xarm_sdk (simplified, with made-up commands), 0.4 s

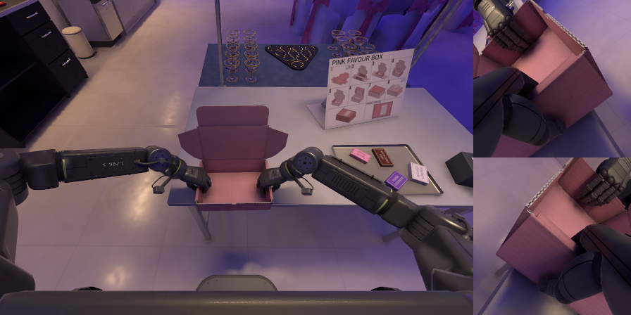R 428 -107 815, 0 0 -100, 3 100 0, 4, tips 13 31 104, 17 47 105, 3 48 105, -11 49 102, -23 49 92. L 429 129 821, -1 0 -100, -3 100 0, 4, tips 13 -33 104, 18 -49 105, 4 -50 105, -10 -50 102, -23 -50 92. Base. Head 0 53. Camera 128 1 1414, 60 0 -80, 0 -100 0
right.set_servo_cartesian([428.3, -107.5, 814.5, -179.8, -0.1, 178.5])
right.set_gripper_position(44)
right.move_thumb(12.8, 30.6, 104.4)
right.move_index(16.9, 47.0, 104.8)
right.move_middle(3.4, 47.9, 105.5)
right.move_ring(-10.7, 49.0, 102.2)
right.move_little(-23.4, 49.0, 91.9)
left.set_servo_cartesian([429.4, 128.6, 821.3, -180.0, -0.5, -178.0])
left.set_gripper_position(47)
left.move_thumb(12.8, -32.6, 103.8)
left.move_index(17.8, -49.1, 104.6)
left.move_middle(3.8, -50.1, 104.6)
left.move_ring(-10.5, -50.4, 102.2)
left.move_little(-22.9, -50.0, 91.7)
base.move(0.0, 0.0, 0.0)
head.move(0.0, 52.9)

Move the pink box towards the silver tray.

right.set_servo_cartesian([428.2, -107.1, 814.6, -179.8, -0.1, 178.3])
right.set_gripper_position(0)
right.move_thumb(15.8, 54.7, 93.6)
right.move_index(16.7, 36.6, 100.4)
right.move_middle(4.0, 40.3, 101.7)
right.move_ring(-10.3, 45.2, 100.4)
right.move_little(-22.6, 47.2, 91.3)
left.set_servo_cartesian([429.4, 128.8, 821.2, -179.9, -0.5, -177.9])
left.set_gripper_position(0)
left.move_thumb(15.3, -53.4, 94.0)
left.move_index(17.0, -37.7, 100.1)
left.move_middle(4.0, -44.7, 102.4)
left.move_ring(-10.2, -47.7, 101.4)
left.move_little(-22.1, -47.6, 91.0)
base.move(13.9, -54.6, 0.0)
